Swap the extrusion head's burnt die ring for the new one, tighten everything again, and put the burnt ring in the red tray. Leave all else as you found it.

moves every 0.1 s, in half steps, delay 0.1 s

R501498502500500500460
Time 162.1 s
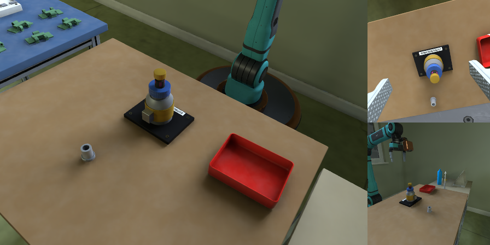C546 R507561411500600500580500440110

R496498495498510501460
R487500485495524504460
R478506473487552506478
R469512463478580510500
R462520455466602512500
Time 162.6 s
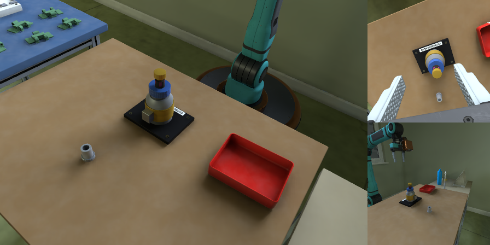C546 R504562408497600495564498423070

R459530449457612510500
R456542446455616504500
R456552446456616498500
R459560449460616491500
R465564456466614483500
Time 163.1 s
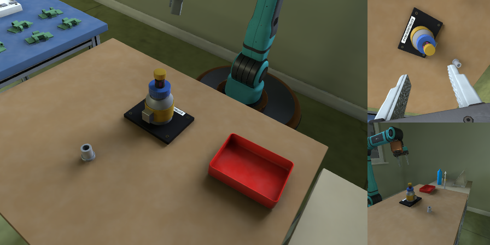C546 R496570398484596477499477403054

R471564465470612475500
R475562472475612472500
R481560478482612468500
R485558485490614463500
R491554490499614461500
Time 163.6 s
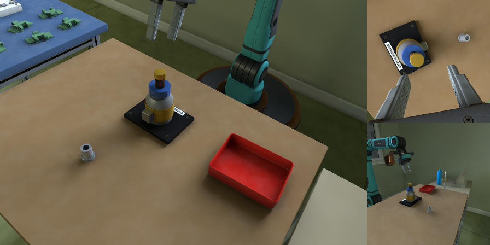C546 R490584391481595475422470445054

R495552497509616458500
R500546500516616460500
R501542504521616463500
R504534505520602469500
R504530505517582479500
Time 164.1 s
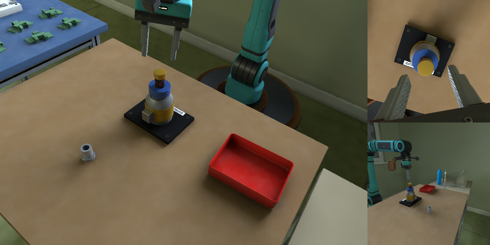C546 R489593390493599492401494513054

R504520505513554486500
R503512503
R501502502
hold
R501498502500500500500
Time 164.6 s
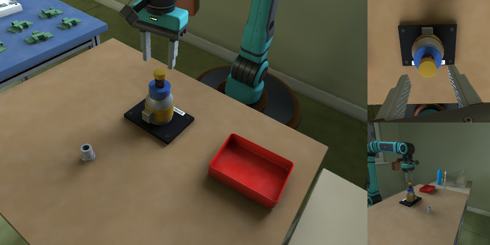C546 R489597391500600500409500542054

hold
R502502501500500500491
R504516501
R506532500
R506544500
R504546501
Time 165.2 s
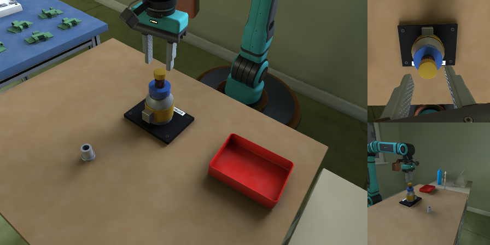C546 R489599391500600500409500542045

R502536501
R501526504
R501516502
R501510502
hold
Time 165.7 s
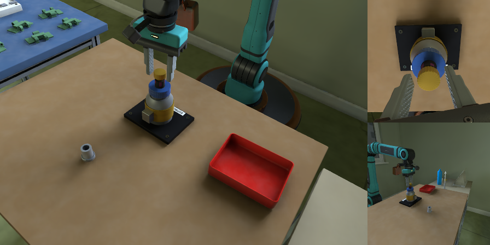C546 R490607391500600500409500542045

hold
R501498502498500501460
R501498502498500501460
R501498502500500500460
R501498502500500500471
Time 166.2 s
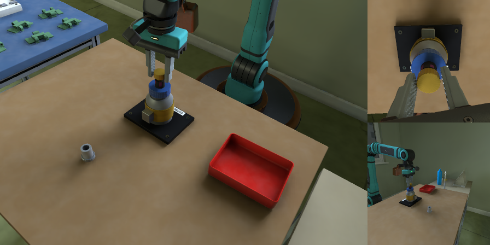C546 R490607391500600500409500542029

hold
R501498502500472500500
R501498502500430500500
R501498502500390500500
R501498502500370500500
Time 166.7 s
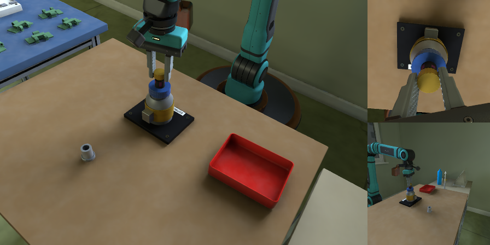C546 R490607391500600500403500523028

R501498502500362500500
R502498501500362500500
R501498502500360500500
R501498502500360500500
R501498502500360500500
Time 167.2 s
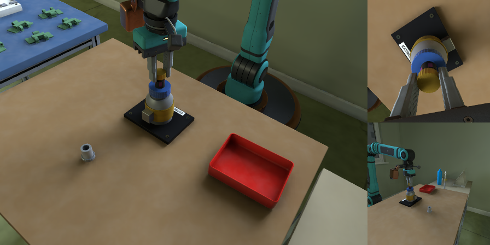C546 R490607391500600500425500434028

R501498502500362500500
R501498502500362500500
R501498502500360500500
R500498500500360500500
R500498500500360500500
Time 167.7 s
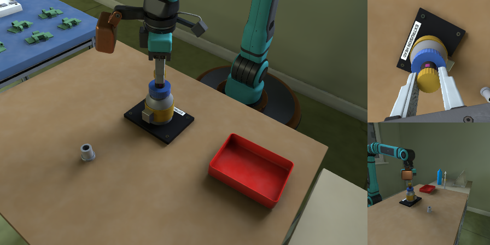C546 R490607391500600500523500403028

R500498500500360500500
R500498500500360500500
R500498500500360500500
R500498500500362500500
R500498500500362500500
